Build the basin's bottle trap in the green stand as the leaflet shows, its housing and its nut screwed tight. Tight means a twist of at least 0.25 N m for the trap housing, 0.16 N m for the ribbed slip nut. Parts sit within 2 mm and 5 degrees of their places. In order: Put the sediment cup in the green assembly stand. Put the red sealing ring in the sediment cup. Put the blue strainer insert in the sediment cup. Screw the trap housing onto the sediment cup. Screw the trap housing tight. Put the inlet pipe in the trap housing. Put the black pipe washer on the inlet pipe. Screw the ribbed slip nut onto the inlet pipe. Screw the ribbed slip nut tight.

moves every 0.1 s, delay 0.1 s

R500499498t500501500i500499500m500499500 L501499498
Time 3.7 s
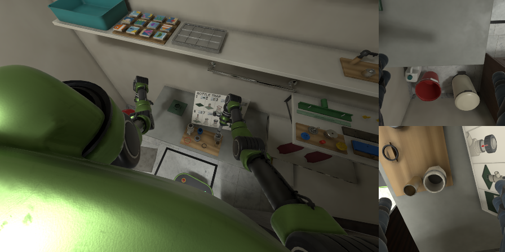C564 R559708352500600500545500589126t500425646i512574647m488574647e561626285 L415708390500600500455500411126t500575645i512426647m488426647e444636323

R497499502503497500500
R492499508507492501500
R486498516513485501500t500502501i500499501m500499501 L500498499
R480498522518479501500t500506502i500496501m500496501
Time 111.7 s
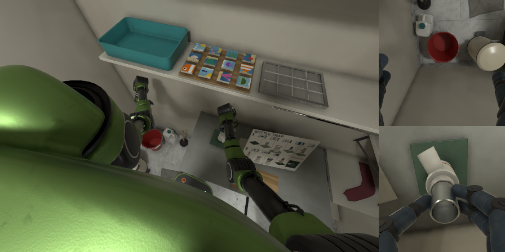C564 R569710345498600501408497540023t500480645i512520646m488521646e555642265 L416708390500600499455500411126t500575645i512426647m488426647e444636323

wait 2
Rt500513496m500488496
Rt500506498i500495498m500494498
R501500499500499500500t500499500i500501500m500500501
R501499498t500498500i500502500m500502500
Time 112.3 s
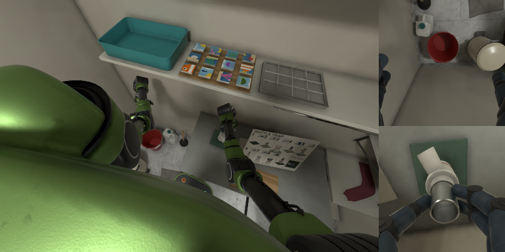C564 R569710345498600501408497540024t500480645i512520646m488521646e555642265 L416708390500600499455500411126t500575645i512426647m488426647e444636323

R500496498t500498500i500503500m500503500
R500487498500502501500t500497500i500504500m500504500
R501475498500505501500t500490500i500509500m500509500
R505465491500507500500t500488500i500511500m500510500
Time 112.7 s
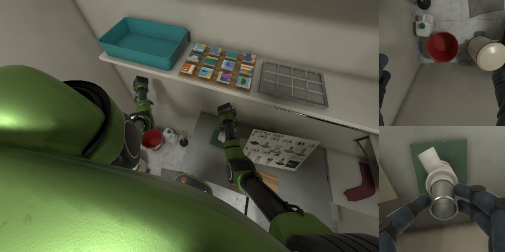C564 R569707345497600501409497541034t500475645i512525646m488526646e555642265 L416708390500600499455499411126t500575645i512426647m488426647e444636323

R511463481500508500500t500496500i500503500m500503500
R519475466500507500500t500494500i500506500m500505500
R527492453499506500500m500504500
R532507444499506500500
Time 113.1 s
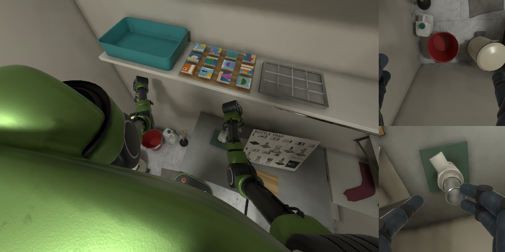C564 R573698338497600502412497548048t500467645i512532646m488532646e557644260 L416708390500600499455499411126t500575645i512426647m488426647e444636323

R534515442499507500500t500497500i500503500m500503500
R533519442500508500500
R533521443500510500500t500498500i500502500m500502500
R532523444500512500500
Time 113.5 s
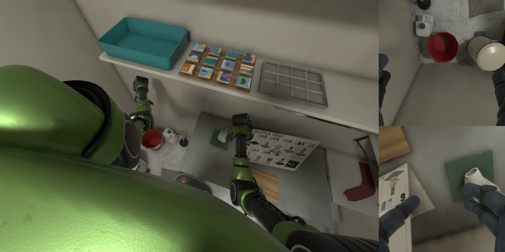C564 R585704317497600502418497557055t500463645i512535646m488536646e559652240 L415707390500600499455500411126t500575645i512426647m488426647e444636323

R532524444500514499500
R532524444499516499500
R532525445499518499500
R532526445500520500500
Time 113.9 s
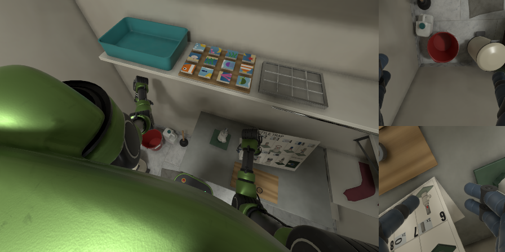C564 R595711300498600502428497569057t500462645i512536646m488537646e559654229 L416708390500600499455500411126t500575645i512426647m488426647e444635323

R531526445500521500500
R530526447500522500500
R529525449500523499500
R528524452499524499500
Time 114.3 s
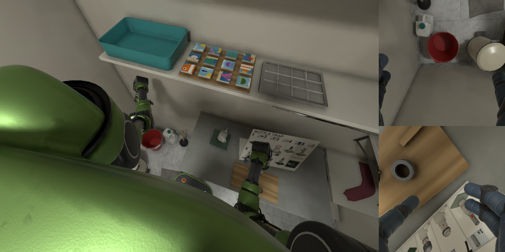C564 R606720282498600503447496585057t500462645i512536646m488537646e557655220 L415708390500600499455500411126t500575645i512426647m488426647e444635324

R527523454499524499500
R525522456499524499500
R523522457500523500500
R522521460500523500500
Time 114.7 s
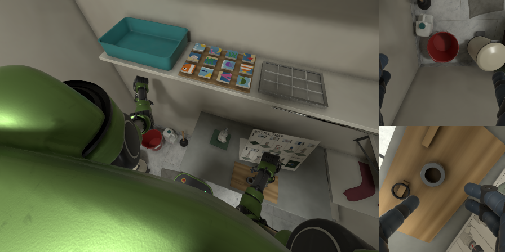C564 R615728266499600503474497596057t500462645i512536646m488537646e556655217 L415708390500600499455500411126t500575645i512426647m488426647e444635324

R522520461500523500500
R521519464499523499500
R519518467499521499500
R516515473499518499500
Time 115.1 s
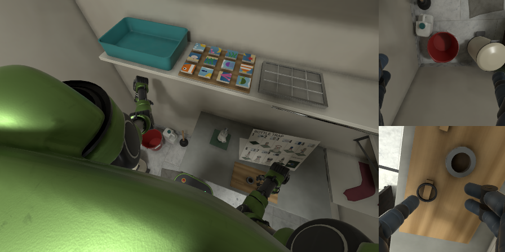C564 R622735254499600503501497600057t500462645i512536646m488537646e557655218 L415707390500600499455500411126t500575645i512426647m488426647e444635324

R512511479500514500500
R507506486500509500500
hold
hold
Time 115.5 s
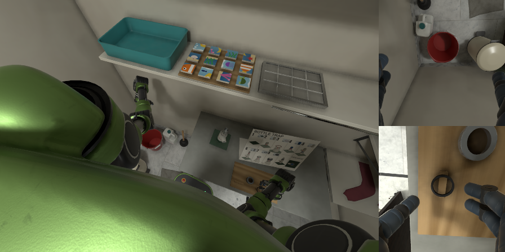C564 R626739247500600503517497599057t500462645i512536646m488537646e559655220 L415707390500600499455500411126t500575645i512426647m488426647e443635324

hold
hold
R500507500
R500515501
R500523501
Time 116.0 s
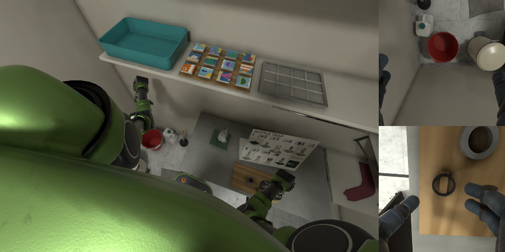C564 R626740247500600503517497598057t500462645i512536646m488537646e559655220 L415708390500600499455500411126t500575645i512426647m488426647e444635324

R500525500
R500523499
R500518499
R500512499
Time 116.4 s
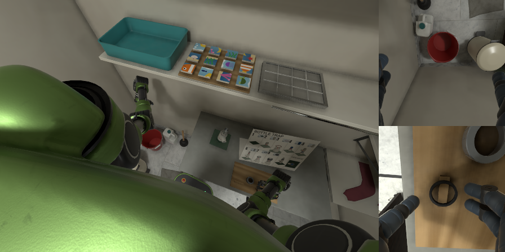C564 R626749247500600503517497598057t500462645i512536646m488537646e563655222 L415707390500600499455500411126t500575645i512426647m488426647e443635324

R500507499
hold
hold
Rt500504500i500496500m500496500
